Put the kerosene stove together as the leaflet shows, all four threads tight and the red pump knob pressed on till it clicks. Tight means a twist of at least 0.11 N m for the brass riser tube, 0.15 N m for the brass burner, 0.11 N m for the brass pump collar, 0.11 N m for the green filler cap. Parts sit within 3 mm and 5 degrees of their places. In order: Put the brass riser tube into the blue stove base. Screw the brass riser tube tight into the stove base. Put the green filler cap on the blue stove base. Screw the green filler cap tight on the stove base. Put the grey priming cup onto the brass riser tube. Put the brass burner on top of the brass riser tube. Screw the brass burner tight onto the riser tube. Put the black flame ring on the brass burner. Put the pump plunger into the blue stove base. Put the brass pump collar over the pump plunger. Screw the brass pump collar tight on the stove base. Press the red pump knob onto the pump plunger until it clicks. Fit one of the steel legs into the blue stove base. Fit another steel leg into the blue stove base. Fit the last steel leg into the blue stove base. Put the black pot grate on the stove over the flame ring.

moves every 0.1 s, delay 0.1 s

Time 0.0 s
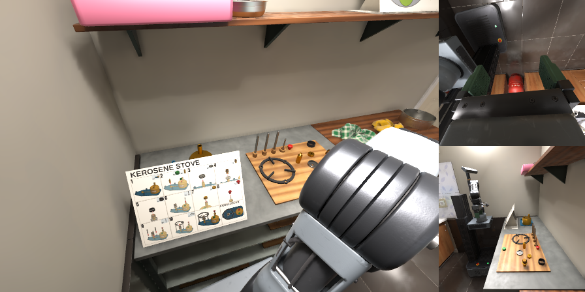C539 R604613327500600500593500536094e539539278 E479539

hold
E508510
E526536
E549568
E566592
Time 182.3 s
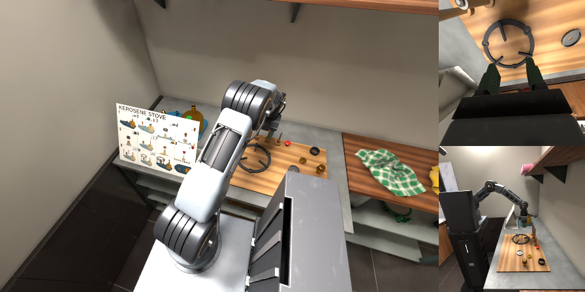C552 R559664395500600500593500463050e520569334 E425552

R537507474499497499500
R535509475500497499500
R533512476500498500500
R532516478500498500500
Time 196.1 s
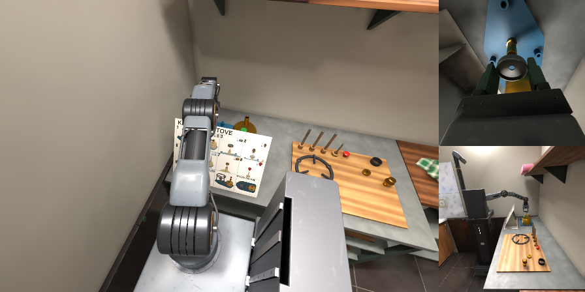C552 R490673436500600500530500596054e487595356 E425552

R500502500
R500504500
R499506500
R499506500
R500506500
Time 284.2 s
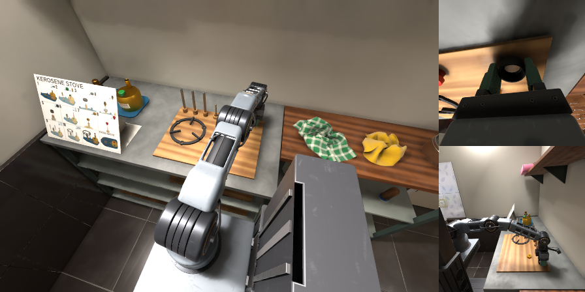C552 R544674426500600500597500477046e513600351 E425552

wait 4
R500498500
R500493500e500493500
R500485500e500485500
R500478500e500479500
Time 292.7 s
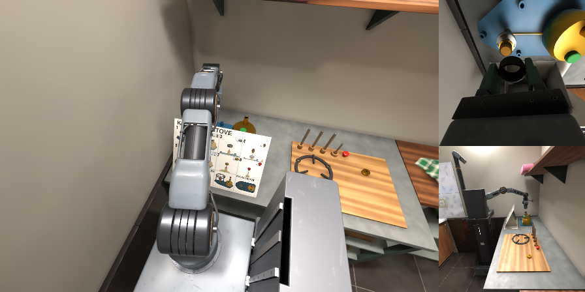C552 R492658435500600500599500487046e487586353 E425552

R494514506
R495510504
R496507502
R498503501
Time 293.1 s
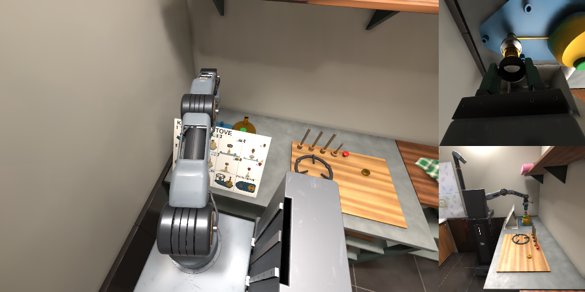C552 R490663437500600500599500487046e486591355 E425552

hold
hold
R500501500
R500502500
R500504500
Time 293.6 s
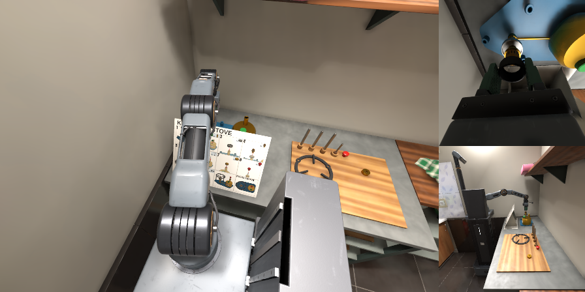C552 R490664437500600500599500487046e486591355 E425552

R500505500
R499506500
R499505500
R500505499
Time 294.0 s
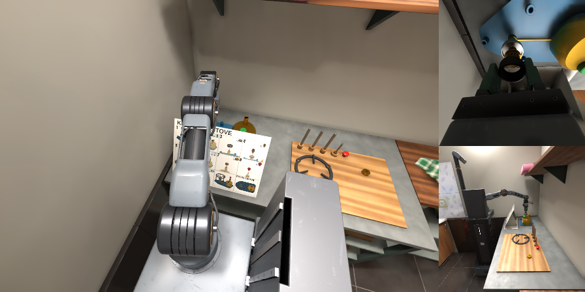C552 R490666437500600500599500487046e486593355 E425552

R501504499
R501503499
R500502500
hold
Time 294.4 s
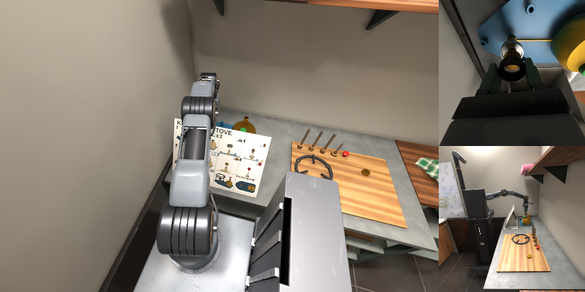C552 R490668437500600500599500487046e486593356 E425552

hold
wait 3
R500501499
R500502499
R501503499
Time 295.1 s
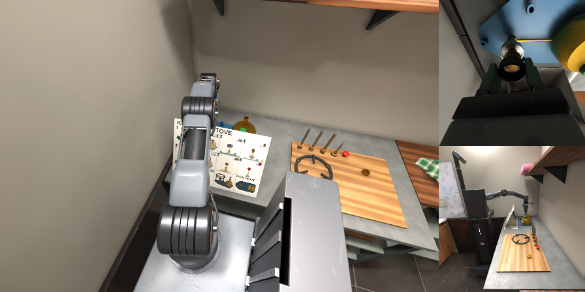C552 R490668436500600500599500487046e486593356 E425552

R501504499
R500504499
R500504500
R500504500
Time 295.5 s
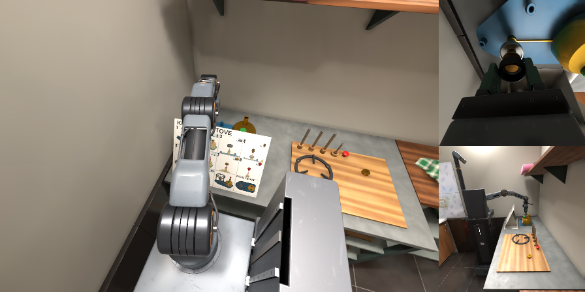C552 R490670436500600500599500487046e487594356 E425552

R500504500
R500504500
R500504500
R500504501
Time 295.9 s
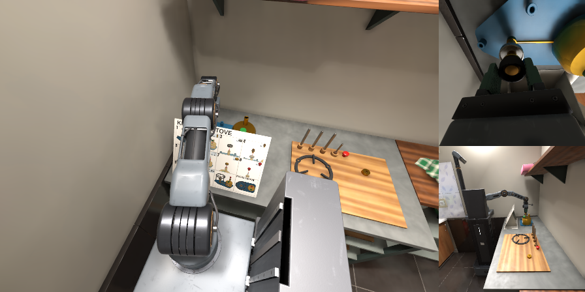C552 R490672436500600500599500487046e487595356 E425552

R500504501
R500504500
R500503500
R500502500
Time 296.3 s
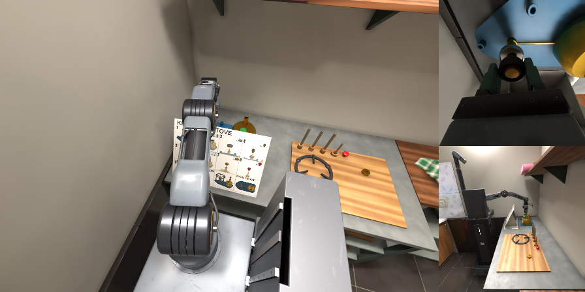C552 R490674436500600500599500487046e487596356 E425552

hold
R500502500
hold
hold
hold
hold
R500502500500500500512
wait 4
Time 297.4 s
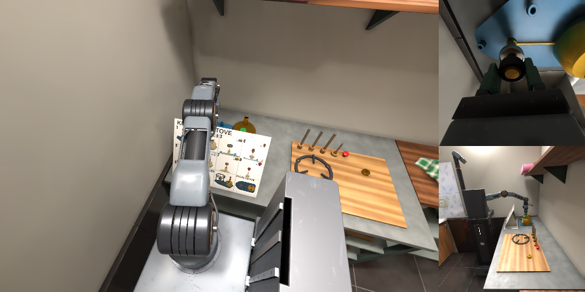C552 R490674436500600500599500487050e487596356 E425552

hold
hold
hold
hold
hold
